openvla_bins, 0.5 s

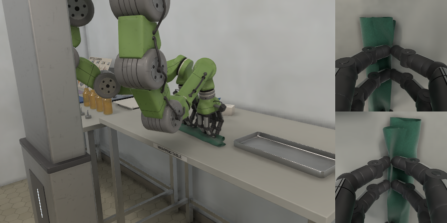R 174 82 1190, 17 91 37, -81 35 -48, 0, tips 18 -6 148, 18 8 147, -18 6 148, -18 -8 147. L 104 51 1301, 18 91 37, 81 -35 48, 0, tips 18 6 146, 18 -8 146, -18 -5 146, -18 4 146. Base. Camera 1321, -4 -96 -27

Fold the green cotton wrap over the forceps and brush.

140 127 137 136 131 117 0 128 128 128 128 128 128 128 128 128 128 128 128 141 128 137 137 130 117 1 128 128 128 128 128 128 128 128 128 128 128 128 128 128 128
